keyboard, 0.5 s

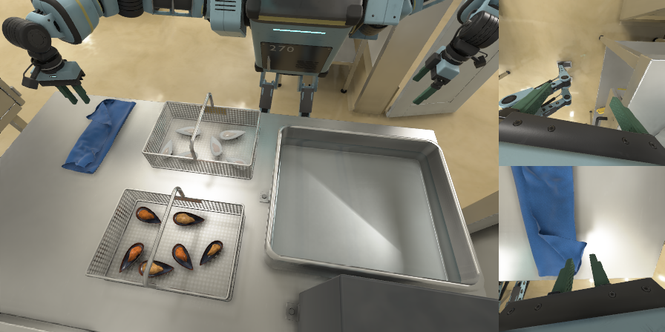R -549 537 585, 0 100 0, -100 0 -5, 29. L 560 558 645, -20 98 7, -33 0 -94, 110. Camera 1514, -1 85 52, 100 1 0

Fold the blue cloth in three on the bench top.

R> a7 f51 w1 q1
